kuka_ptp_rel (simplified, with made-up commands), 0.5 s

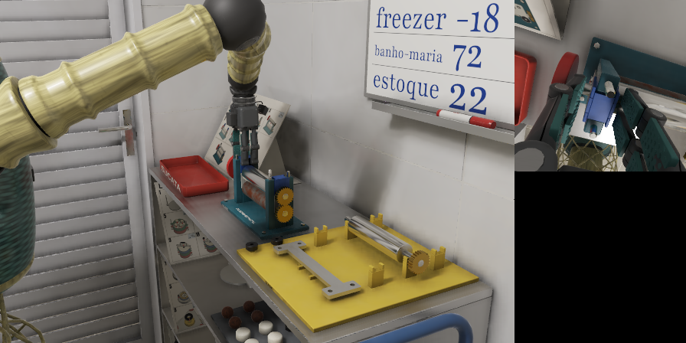R joints 116 16 60 91 116 70 69, 771 58 149, 0 -1 -100, -9 -100 1, 44. Torso joints 695. Base. Camera 88 -1170 546, 48 82 -30, 86 -51 -2

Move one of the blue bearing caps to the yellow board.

PTP_REL {A1 -0.10, A2 -0.05, A3 -0.03, A4 -0.12, A5 0.01, A6 0.04, A7 -0.07}
GRIP(17.7)
